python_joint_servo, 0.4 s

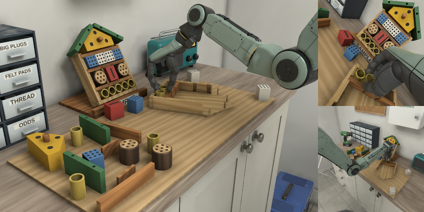R joints 9 22 88 18 -79 -30, 698 -18 73, -2 -1 -100, 92 39 -2, 23, tips 20 33 149, 32 74 150, 8 76 150, -14 51 67. Torso joints 780. Base. Camera 4 805 469, 60 -69 -40, -76 -65 0
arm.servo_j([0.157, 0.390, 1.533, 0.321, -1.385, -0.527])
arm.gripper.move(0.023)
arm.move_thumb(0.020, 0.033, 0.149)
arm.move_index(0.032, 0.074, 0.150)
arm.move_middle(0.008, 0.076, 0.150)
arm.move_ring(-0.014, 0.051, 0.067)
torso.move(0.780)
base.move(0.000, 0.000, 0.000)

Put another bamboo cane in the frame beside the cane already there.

arm.gripper.move(0.028)
arm.move_thumb(0.020, 0.030, 0.149)
arm.move_index(0.032, 0.077, 0.150)
arm.move_middle(0.008, 0.080, 0.150)
